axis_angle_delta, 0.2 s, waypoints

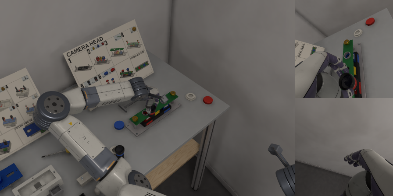R 519 42 274, 0 0 -100, 100 0 0, 96, tips 15 -12 123, 21 106 124, 4 106 125, -13 107 122, -28 104 102. L 267 631 132, 0 0 -100, -66 -75 0, 32, tips 15 -22 124, 24 -69 125, 6 -69 125, -10 -42 56, -22 -42 51. Base. Camera -17 -206 1097, 21 67 -72, 95 -30 0

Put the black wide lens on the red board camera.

right position: 0.0 0.0 0.0
left position: -0.9 1.8 0.4; rotation: 0.00 0.00 1.00 9.5; gripper: 1.7; thumb: 0.2 -2.1 -0.5; index: -0.1 1.1 -0.3; middle: 0.1 0.9 -0.3; ring: 0.0 -0.1 -0.1; little: 0.0 0.0 0.0
base: 0.0 0.0 0.0
